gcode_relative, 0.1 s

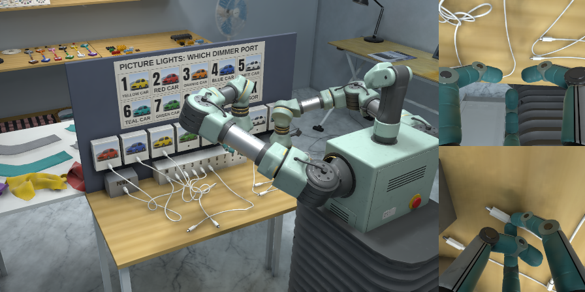R 567 -93 17, 7 -5 -100, -85 51 -9, 14, tips 0 28 101, 7 3 146, -9 3 146. L 478 169 179, 0 1 -100, 50 -87 -1, 28, tips 0 22 133, 19 -11 132, -19 -11 132. Base. Camera -650 927 924, 76 -46 -47, -51 -86 0

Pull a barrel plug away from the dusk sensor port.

T1 G91 G1 X-3.0 Y4.0 Z0.1 A0.0 B0.0 C1.6 S0.2
